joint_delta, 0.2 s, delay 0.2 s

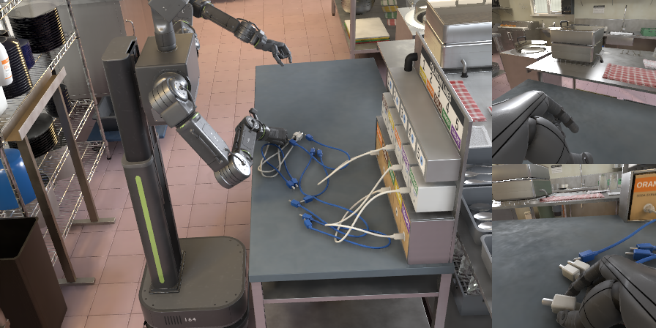R joints 34 15 -85 104 -13 -61 124, 407 141 11, 14 69 -71, 98 -19 0, 5, tips 14 26 105, 18 49 106, 5 36 61, -8 33 54, -18 33 49. L joints 36 107 -52 135 38 -33 122, 445 356 228, 42 -50 -76, -77 -64 0, 17, tips 13 -19 104, 13 -60 105, 5 -37 62, -8 -34 56, -18 -33 50. Torso joints 720. Base. Camera 412 -1790 1178, -7 83 -55, 100 2 -9

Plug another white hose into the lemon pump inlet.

R525518515566549450476495t501522491i500479490m501500496r500500497l500500497 L500501501501501499500500t500500500i500501500m500500500r500500500l500500501 B500500500
